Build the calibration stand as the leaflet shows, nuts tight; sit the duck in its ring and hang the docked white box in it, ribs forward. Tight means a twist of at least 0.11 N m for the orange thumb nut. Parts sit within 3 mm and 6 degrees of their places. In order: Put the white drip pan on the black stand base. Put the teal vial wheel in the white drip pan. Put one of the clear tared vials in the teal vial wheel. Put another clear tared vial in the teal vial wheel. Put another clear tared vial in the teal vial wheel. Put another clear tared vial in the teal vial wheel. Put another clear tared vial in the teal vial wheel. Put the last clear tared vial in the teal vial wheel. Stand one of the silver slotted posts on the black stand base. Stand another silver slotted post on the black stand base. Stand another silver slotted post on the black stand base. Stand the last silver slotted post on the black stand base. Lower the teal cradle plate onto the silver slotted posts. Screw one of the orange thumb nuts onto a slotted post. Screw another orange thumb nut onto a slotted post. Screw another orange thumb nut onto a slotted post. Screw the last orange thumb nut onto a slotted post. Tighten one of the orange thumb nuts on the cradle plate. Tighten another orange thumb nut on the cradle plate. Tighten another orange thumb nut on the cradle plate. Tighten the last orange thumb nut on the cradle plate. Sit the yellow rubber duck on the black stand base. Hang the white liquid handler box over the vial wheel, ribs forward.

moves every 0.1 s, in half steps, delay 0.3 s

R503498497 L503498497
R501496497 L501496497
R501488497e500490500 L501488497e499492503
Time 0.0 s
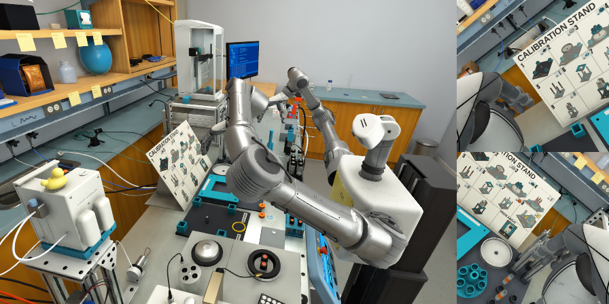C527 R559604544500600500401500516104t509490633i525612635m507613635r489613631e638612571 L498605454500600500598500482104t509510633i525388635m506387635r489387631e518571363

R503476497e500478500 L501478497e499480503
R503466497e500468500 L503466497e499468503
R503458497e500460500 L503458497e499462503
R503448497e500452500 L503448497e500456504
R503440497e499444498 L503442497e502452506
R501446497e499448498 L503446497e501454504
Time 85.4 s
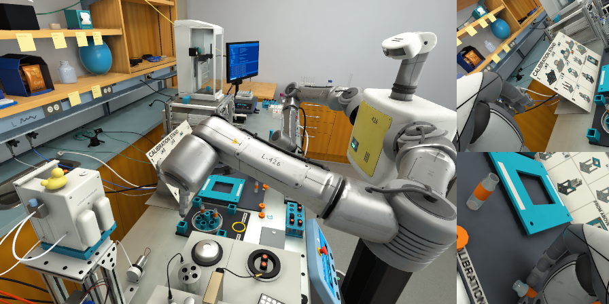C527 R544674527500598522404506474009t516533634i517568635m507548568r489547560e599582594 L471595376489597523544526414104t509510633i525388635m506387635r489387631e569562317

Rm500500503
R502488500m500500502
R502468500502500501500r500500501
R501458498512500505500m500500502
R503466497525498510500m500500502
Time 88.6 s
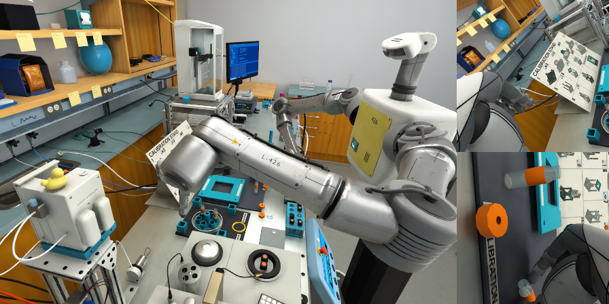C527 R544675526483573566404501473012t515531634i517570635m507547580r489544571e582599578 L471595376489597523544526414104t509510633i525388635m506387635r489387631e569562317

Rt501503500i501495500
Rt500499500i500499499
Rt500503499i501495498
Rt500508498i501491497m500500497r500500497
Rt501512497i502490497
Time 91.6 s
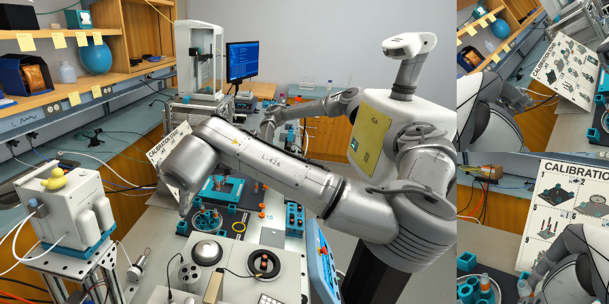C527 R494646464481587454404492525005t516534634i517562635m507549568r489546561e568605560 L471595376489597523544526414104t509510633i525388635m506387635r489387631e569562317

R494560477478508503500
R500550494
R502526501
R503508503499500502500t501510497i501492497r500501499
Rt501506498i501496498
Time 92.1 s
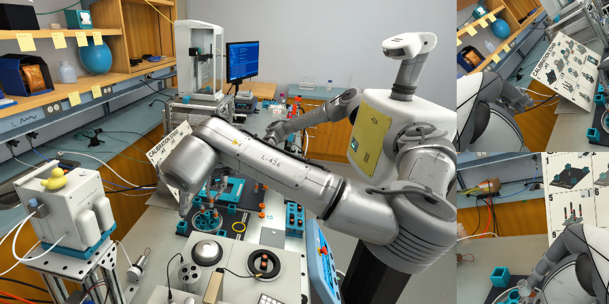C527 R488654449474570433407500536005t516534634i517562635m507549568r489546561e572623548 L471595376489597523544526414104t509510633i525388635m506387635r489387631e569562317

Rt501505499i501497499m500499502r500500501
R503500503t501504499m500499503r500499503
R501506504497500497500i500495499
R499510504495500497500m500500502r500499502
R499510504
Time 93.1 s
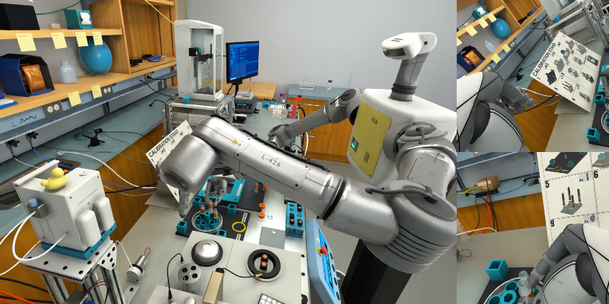C527 R488660449474567431407502536005t516534634i517563636m507548571r489545564e575628547 L471595376489597523544526414104t509510633i525388635m506387635r489387631e569562317

R497512503
R497508503
hold
hold
R503498503
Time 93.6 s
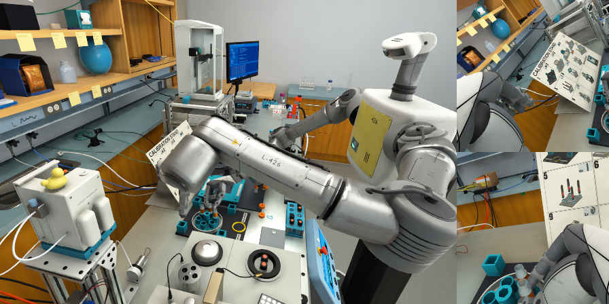C527 R487665449475567430407502536005t516534634i517563636m507548572r489545564e576630546 L471595376489597523544526414104t509510633i525388635m506387635r489387631e569562317

hold
Rt500503499i500497499
Rt500501500i500499500
Rt500499500i500501500
hold
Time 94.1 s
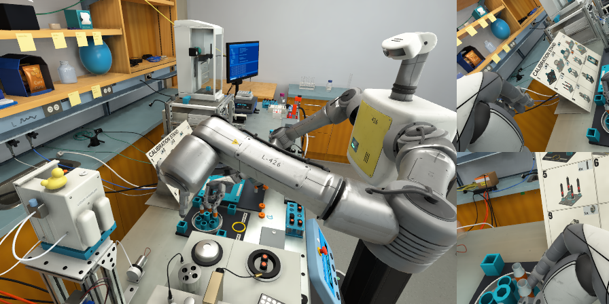C527 R487665449475567430407502536005t516534634i517563636m507548572r489545564e576630545 L471595376489597523544526414104t509510633i525388635m506387635r489387631e569562317

Rt500499500i500501500
Rt500499500i500502500
Rt499496500i499504500
hold
Rt500498500i500505500m500499503r500499503
Rt500501500i500503500m500498504r500499505
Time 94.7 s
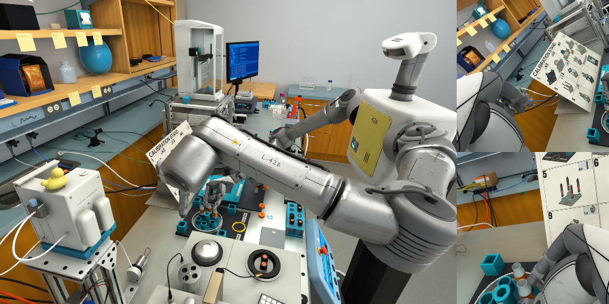C527 R486665449475567430407502536008t516532634i517565636m507548572r489545564e576630545 L471595376489597523544526414104t509510633i525388635m506387635r489387631e569562317

R502486501m500499504r500499506e488486501
R503460503502500501500m499499504
R509446520506496500500m499500502r500500502
R525454549514490498500m500500502r500500501
R539474579520486499500m500501502e506438581
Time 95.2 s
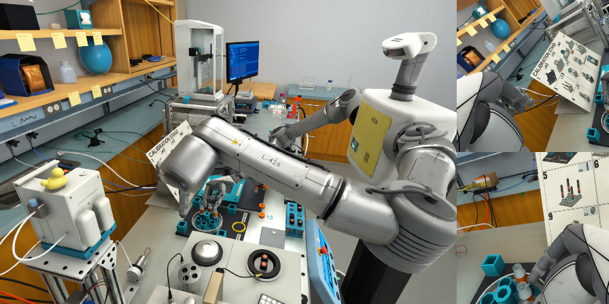C527 R486664449474567431407502536012t515530634i517570636m507546576r489544569e576629546 L471595376489597523544526414104t509510633i525388635m506387635r489387631e569562317

R549488595523482500500e519434590
R552498600522482498500m500501502e529434590
R555502604522480498500e537434588
R553504604522480498500e539432581
R551506605524482498500e542430576
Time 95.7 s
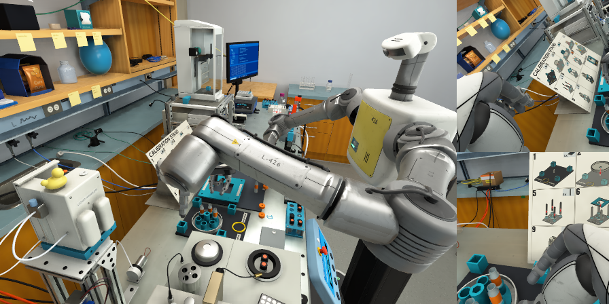C527 R494656466481577439404497527012t515530634i517571636m507547579r489544571e576617561 L471595376489597523544526414104t509510633i525388635m506387635r489387631e569562317

R549502603524482498500e544428567
R551500603522482498500e547424562
R551494603522480498500
R551490603524482498500
R548488601524482498500
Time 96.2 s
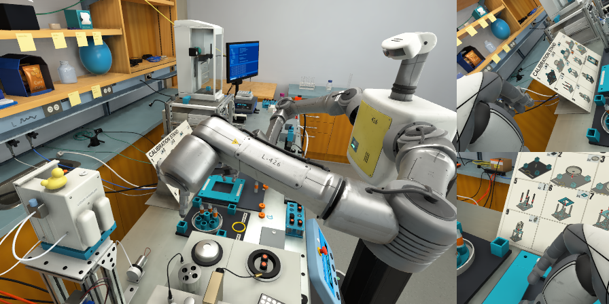C527 R507658492489588454401494510012t515530634i517571636m507547580r489544571e587600582 L471595376489597523544526414104t509510633i525388635m506387635r489387631e569562317

R548486599524482498500
R548484599522482498500
R550486601522482498500
R550488601524482498500e553422524
R548490601524482498500e551428516
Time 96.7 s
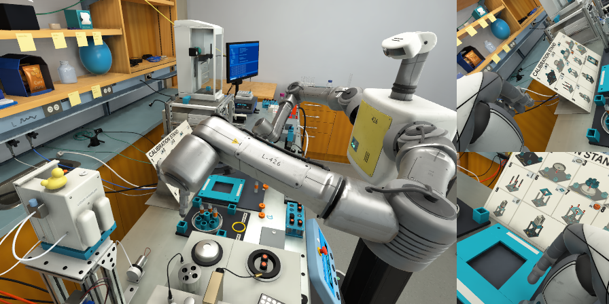C527 R520655518496596472400494494012t515530634i517571636m507547580r489544571e602581595 L471595376489597523544526414104t509510633i525388635m506387635r489387631e569562317

R546492600522482498500e552440511
R545500598522484498500e550450508
R540508583518486499500
R527520557514490498500
R516524531508494498500
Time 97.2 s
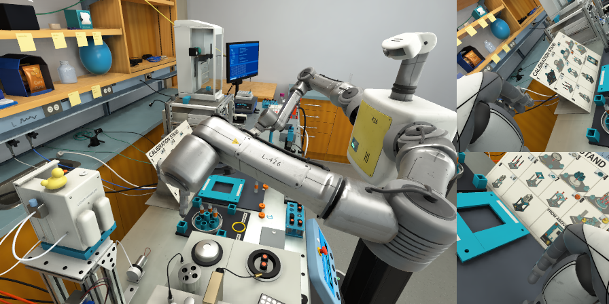C527 R532653545499600491403497477012t515530634i517571636m507547580r489544571e618563601 L471595377489597523544526414104t509510633i525388635m506387635r489387631e569562317

R507514513504498499500
hold
hold
hold
hold
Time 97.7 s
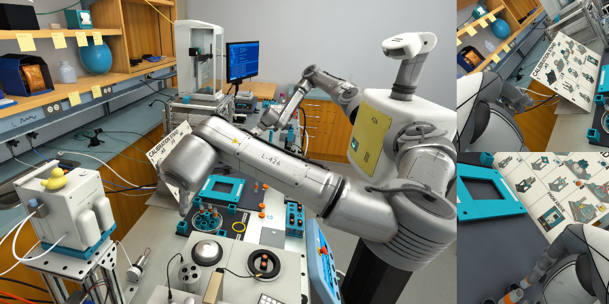C527 R537657556500600500404500471012t515530634i517571636m507547580r489544571e624558602 L471595377489597523544526414104t509510633i525388635m506387635r489387631e569562317

hold
hold
R501498498
hold
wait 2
R502518500t500497500i500503500
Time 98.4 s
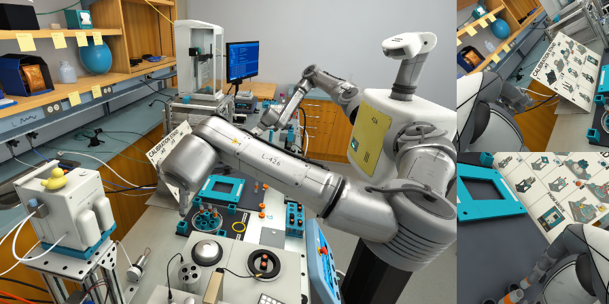C527 R537657556500600500404500471012t515530634i517571636m507547580r489544571e624558602 L471595377489597523544526414104t509510633i525388635m506387635r489387631e569562317

R502536500
R502542500
R500534498
R502520500
R504508499
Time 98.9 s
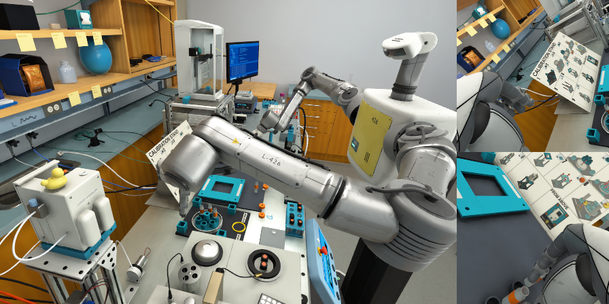C527 R537662555500600500404500471016t515528634i517573636m507547581r489544571e623561602 L471595377489597523544526414104t509510633i525388635m506387635r489387631e569562317

hold
hold
Rt500502500i499497500
Rt501505500i500494500
Ri500494499
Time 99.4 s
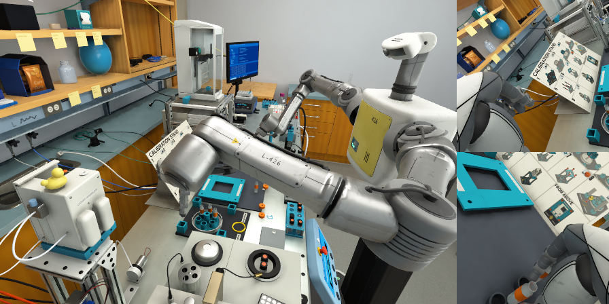C527 R537665555500600500404500471017t515528634i517573636m507547581r489544571e622565602 L471595377489597523544526414104t509510633i525388635m506387635r489387631e569562317

Rt501504500i501493499
Rt500503500i500495500
Rt500503500
Rt500504500i500496500
Rt500502499i501497499m500500499
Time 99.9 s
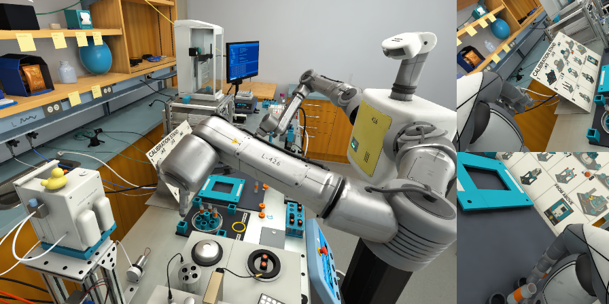C527 R536665555500600500404500471007t516533634i517565635m507547581r489544571e622565602 L471595377489597523544526414104t509510633i525388635m506387635r489387631e569562317

Rt500506498i501493497m500500497r500500498
Rt501509497i502490496m500500496r500500497
R501494498t500510497i501491497r500500497
R501474496t500510497m500500497r500500497
R498452486t500510497m500500497r500500497
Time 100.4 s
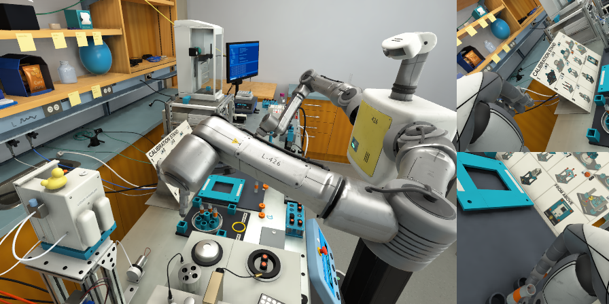C527 R536665555500600500404500471005t516534634i517563635m507547578r489544570e622565602 L471595377489597523544526414104t509510633i525388635m506387635r489387631e569562317

R489450455500498500500t501510497i502491497m500500497r500500497
R478462421500496500500t501510498i502490497m500500497r500501497
R469478401500496500500t501510498m500500497r500501497e430516485
R465486393500496500500t501510498m500500497r500501497
R465486393500494500500t501510497m500500497
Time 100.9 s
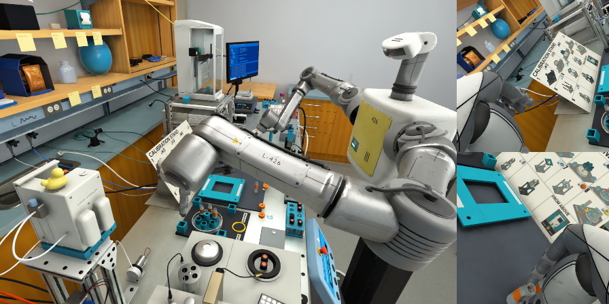C527 R535657550500600500405500470004t516535634i517563635m507548574r489544565e621561602 L471595377489597523544526414104t509510633i525388635m506387635r489387631e569562317

R467484393t501510497m500500497r500501498
R465484395500496502500
R465486395500496502500e408526453
R463486396500494500500
R464488398500494500500
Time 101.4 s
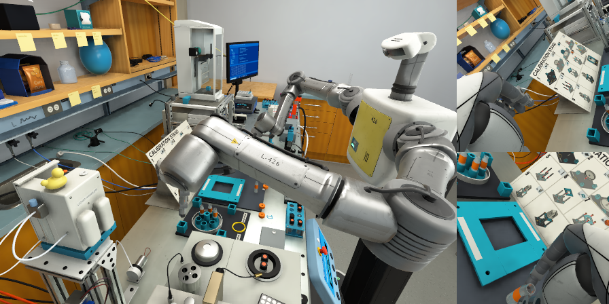C527 R525654523500600500406500466004t516535634i518563635m507548569r489546561e602567596 L471595377489597523544526414104t509510633i525388635m506387635r489387631e569562317

R464488400
R464488400500496502500e416516430
R464484398500496502500e419512426
R466484397500496502500e425506424
R466482399498496500500
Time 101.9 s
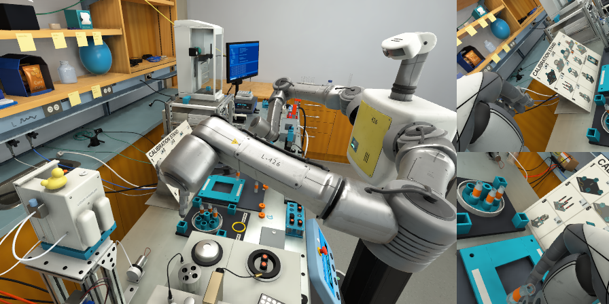C527 R515651496500600500407500463004t516535634i518563635m507548568r489546560e580573583 L471595376489597523544526414104t509510633i525388635m506387635r489387631e569562317

R463478404498494500500
R461474403
R461476403500496502500e445492413
R462478400500496502500e447494404
R464480400500496502500e456496408
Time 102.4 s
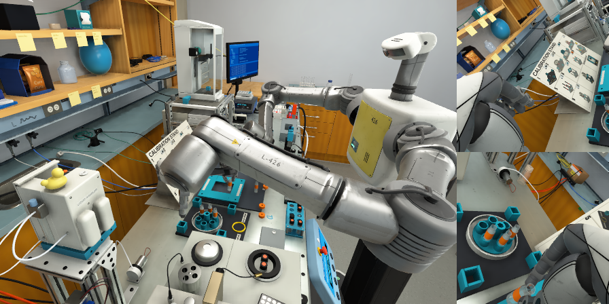C527 R505647470501600500409501459004t516535634i518563635m507548568r489546560e562574564 L471595376489597523544526414104t509510633i525388635m506387635r489387631e569562317

R464486400499496502500e461504405
R462498400499496502500e467508401
R466524414e474524406
R473546433
R487558464
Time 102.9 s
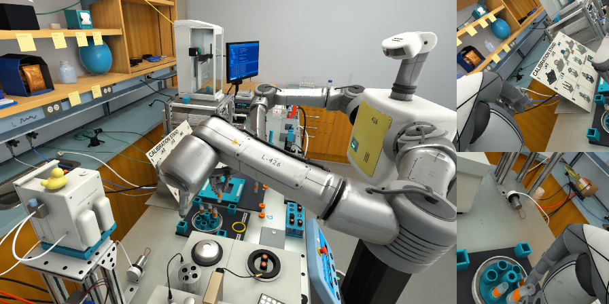C527 R495643444501600501410501455004t516535634i518563635m507548568r489546560e549573540 L471595376489597523544526414104t509510633i525388635m506387635r489387631e569561317

R498554490
R503534505
hold
R503500503
hold
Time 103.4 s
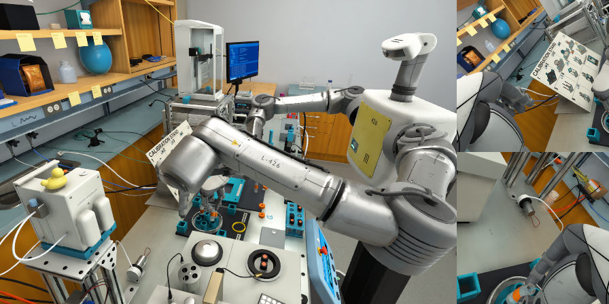C527 R490655431500600501411501455004t516535634i518563635m507548568r489546560e545581524 L471595376489597523544526414104t509510633i525388635m506387635r489387631e569562317

hold
hold
R503498505
R502498508
hold
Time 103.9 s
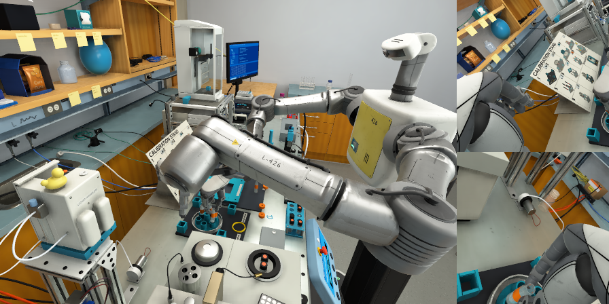C527 R490655431500600500411500455004t516535634i518563635m507548568r489546560e546583524 L471595376489597523544526414104t509510633i525388635m506387635r489387631e569562317

hold
hold
R499502504500500494500
R494506508503500487500
R495508505
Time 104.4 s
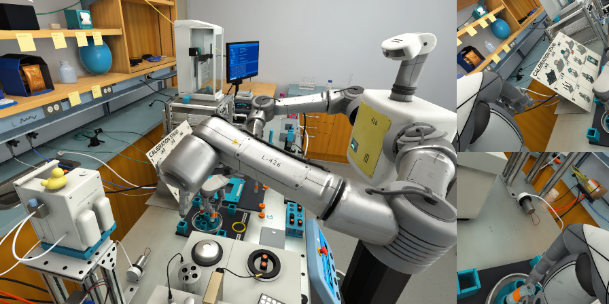C527 R489655432500600500411500455004t516535634i518563635m507548568r489546560e546583524 L471595376489597523544526414104t509510633i525388635m506387635r489387631e569562317

R499510502501500496500
R503514503
R503516503
R503520503
R502520501e501512487
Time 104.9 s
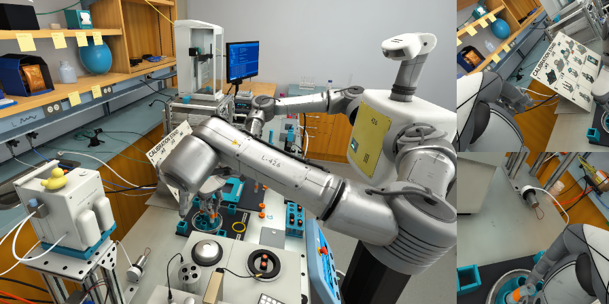C527 R488658433506600502411506455004t516535634i518563635m507548568r489546560e545582522 L471595376489597523544526414104t509510633i525388635m506387635r489387631e569562317

R502514501
hold
hold
hold
hold
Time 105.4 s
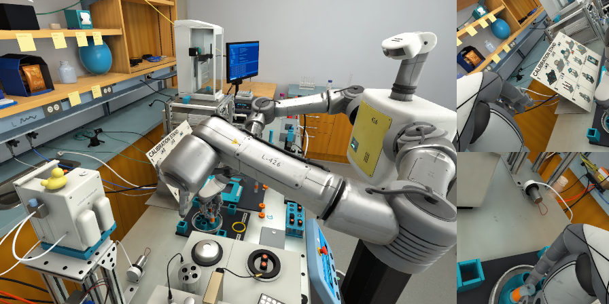C527 R488663433506600502411506455004t516535634i518563635m507548568r489546560e546585521 L471595376489597523544526414104t509510633i525388635m506387635r489387631e569562317

hold
Rt501505499i500495499
Rt500501500i500499500
Rt500499500i500501500
hold
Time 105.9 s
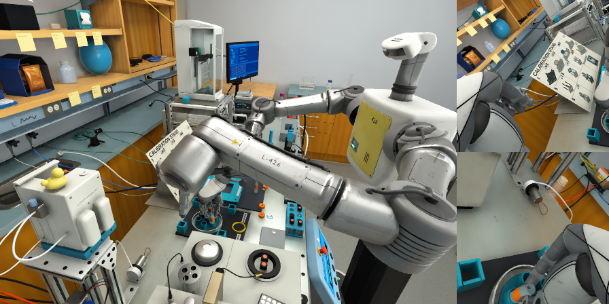C527 R488663433506600502411506455004t516535634i518563635m507548568r489546560e546585521 L471595376489597523544526414104t509510633i525388635m506387635r489387631e569562317

Rt500499500
Rt500499500i500501500
Rt499495500i499505500m500500501r500500501
Rt499495500i499507500m500498504r500498505
Rt499497500m500499507r500497507
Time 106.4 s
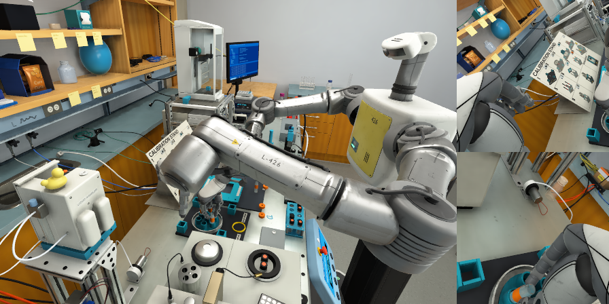C527 R488663433506600502411506455007t516533634i517565636m507548568r489546560e546585521 L471595376489597523544526414104t509510633i525388635m506387635r489387631e569562317

Rr500498507
Rr500500505
Rm499500502r500501504
R502484501m499500502
R505458503498502500500m500500502r500500501
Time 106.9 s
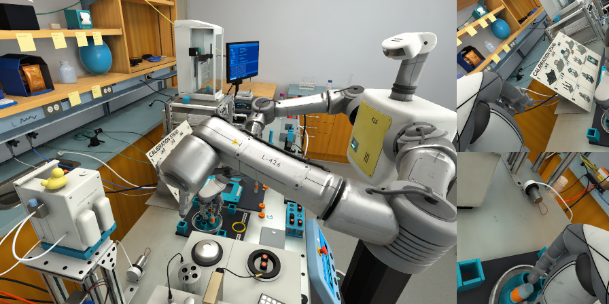C527 R488663433506600502411506455014t515529634i517572636m507546575r489543568e546585521 L471595376489597523544526414104t509510633i525388635m506387635r489387631e569562317

R512442524498510500500m500500502
R524450562497524503500m500500503
R534466593495532503500e520492586
R540482608494536501500m500501502e528498594
R542490609494536501500e533504591
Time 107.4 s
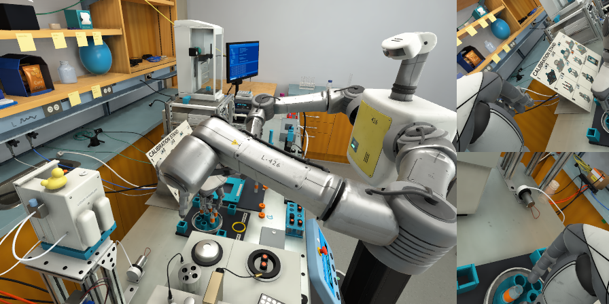C527 R490655436506600500409505459014t515529634i517572636m507546578r489544571e546581524 L471595376489597524544526414104t509510633i525388635m506387635r489387631e569562317

R542498609494536501500e539512587
R540500608494536501500e542510582
R538500610494536501500e548510583
R539498614494538501500e551506580
R542496615494538501500e555502577
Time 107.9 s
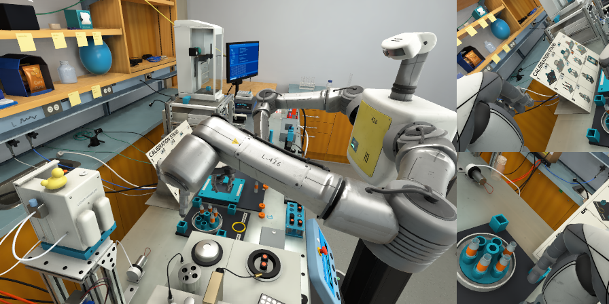C527 R499651462501600493401500489015t515529634i517572636m507547580r489544571e553581548 L471595376489597523544526414104t509510633i525388635m506387635r489387631e569562317

R542494615494538501500e557500572
R541494613495536503500e561496569
R539492612495536503500
R537488612496536501500
R535484613494538501500
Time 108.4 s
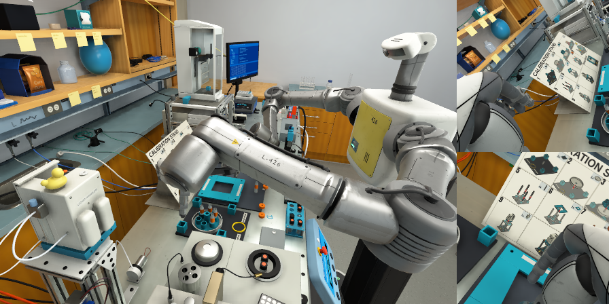C527 R509649490495599488403498522015t515529634i517572636m507547580r489544571e568583570 L471595376489597524544526414104t509510633i525388635m506387635r489387631e569562317

R535482613494538501500e570474557
R533480613494538501500e569464551
R532478611495536503500e569464544
R530478610495536503500e570466540
R531480608494536501500e567466535
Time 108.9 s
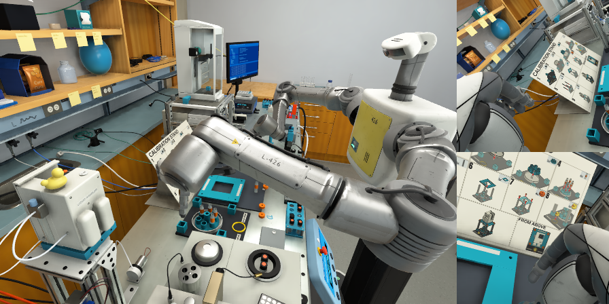C527 R517646518488598485415498552015t515529634i517572636m507547580r489544571e586579587 L471595376489597523544526414104t509510633i525388635m506387635r489387631e569562317

R527484607496534501500e563462529
R526494609497528503500e566462525
R515520593499520502500
R501556562
R491576529
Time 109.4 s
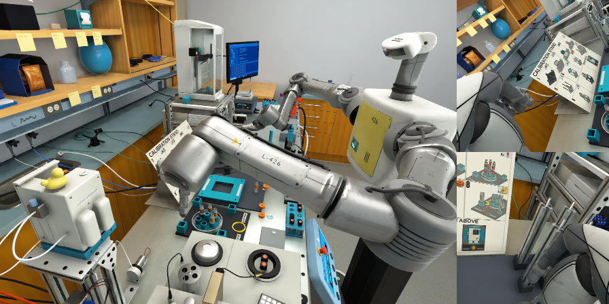C527 R524641546481597484435499576015t515529634i517572636m507547580r489544571e605569597 L471595377489597523544526414104t509510633i525388635m506387635r489387631e569562317

R494574508500500500500
R498550499
R503522497
hold
hold
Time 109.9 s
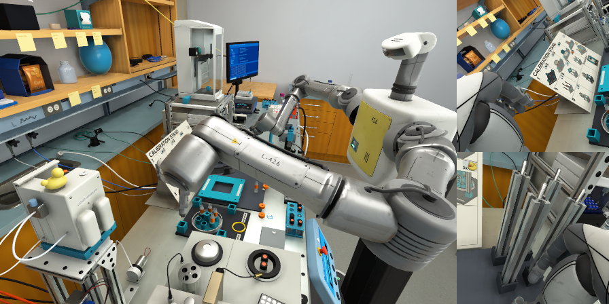C527 R524656558480597485440500580015t515529634i517572636m507547580r489544571e611572599 L471595377489597523544526414104t509510633i525388635m506387635r489387631e569562317

hold
hold
hold
R500498498
hold
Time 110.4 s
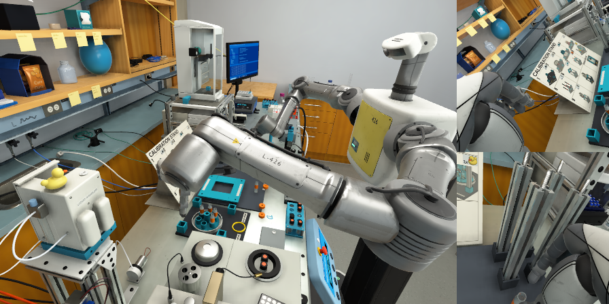C527 R524657557479597485440500580015t515529634i517572636m507547580r489544571e610574599 L471595377489597523544526414104t509510633i525388635m506387635r489387631e569562317

R501498498
hold
hold
R502516500t500499500i500501500
R501532498
R503540497
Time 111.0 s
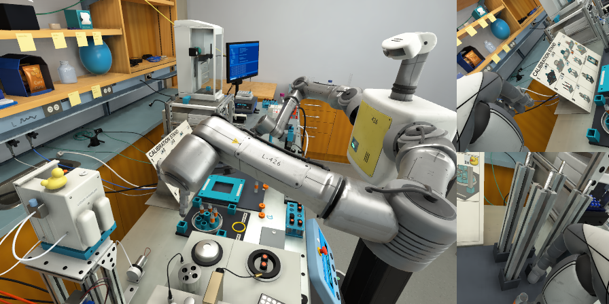C527 R524657557479597485440500580015t515529634i517572636m507547580r489544571e610575599 L471595377489597523544526414104t509510633i525388635m506387635r489387631e569562317

R504536499
R504522501
hold
hold
hold
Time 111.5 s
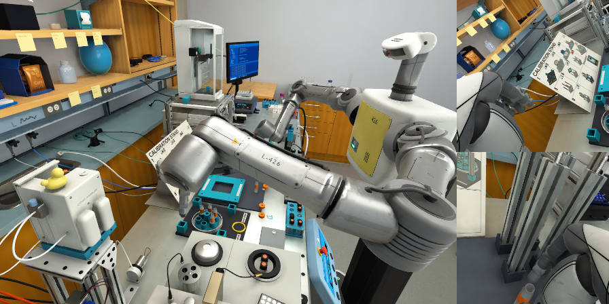C527 R524665557480597485440500580016t515528634i517573636m507547580r489544571e609580598 L471595377489597523544526414104t509510633i525388635m506387635r489387631e569562317

hold
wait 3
Rt501504500i500496500
Rt501506500i500494500
Ri500494500
Rt501505500i500494500
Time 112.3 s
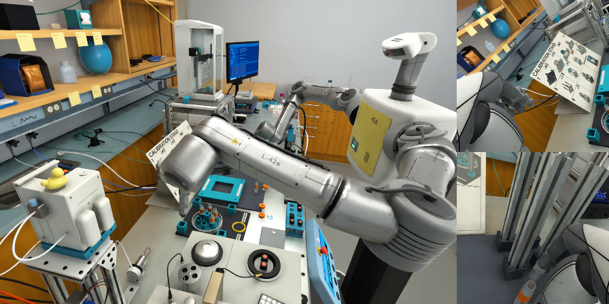C527 R524666557479597485440500580016t515528634i517573636m507547580r489544571e609580598 L471595377489597523544526414104t509510633i525388635m506387635r489387631e569562317

Rt501504500i501494500
Rt501504500i501493500
Rt500503499i500495498
Rt501508497i501492496m500500497r500500498
Rt501513496i502489496r500500497
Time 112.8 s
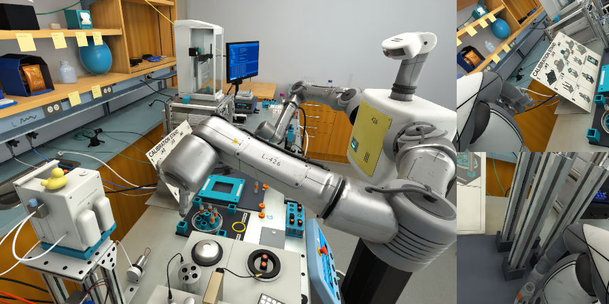C527 R524666557479597485440500580005t516535635i517565636m507547580r489544571e609580598 L471595377489597523544526414104t509510633i525388635m506387635r489387631e569562317

Rt501513496m500500496r500500497
R504482499t501512497m500500497r500500497e494484500
R504452499t501511497i501489496m500500497r500500497
R503426487t501511497m500500497r500500497
R504418468
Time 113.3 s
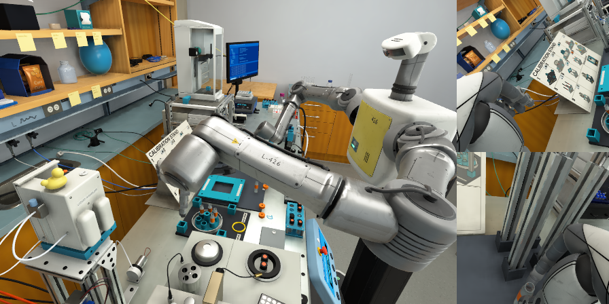C527 R524666557479597485440500580004t516536634i518564636m507547576r489544568e609580598 L471595377489597523544526414104t509510633i525388635m506387635r489387631e569562317

R501428440t501511496m500500497r500501497
R494452413t501511496m500500497e440510476
R487474392t501511497m500500497r500501497e414530460
R483488383500496498500t501511497m500500497r500501498e405540450
R482492381500494500500e405540444
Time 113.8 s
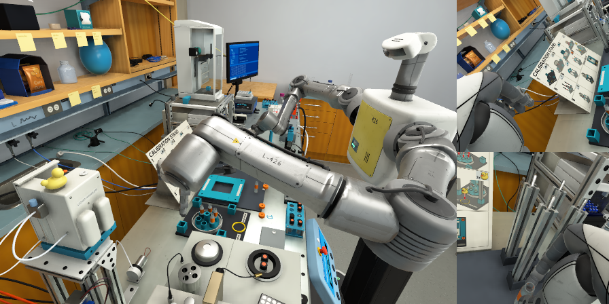C527 R524649549479597485440499580004t516536634i517564635m507547572r489544563e608573598 L471595377489597523544526414104t509510633i525388635m506387635r489387631e569562317

R483494385500494500500t501511497m500501498r499502499
R478492390500494500500
R472494391500494500500
R466496391500494500500e415526416
R462496390500494500500e418520412
